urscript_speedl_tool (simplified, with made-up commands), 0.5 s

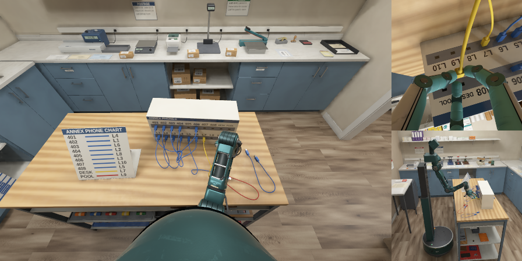R 147 656 481, -11 66 74, -69 -58 42, 14, tips 0 -8 152, 19 11 156, -14 8 152. Base. Head 0 50. Camera 807, 0 77 64, 100 0 0

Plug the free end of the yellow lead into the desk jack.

speedl(in_tool([-0.046, 0.040, 0.030, -0.07, 0.08, -0.07]), a=5)
rq_move(255)
set_thumb([0.000, 0.000, 0.000])
set_index([0.000, 0.000, 0.000])
set_middle([0.000, 0.000, 0.000])
set_base([0.000, 0.000, 0.000])
set_head([0.00, 0.00])
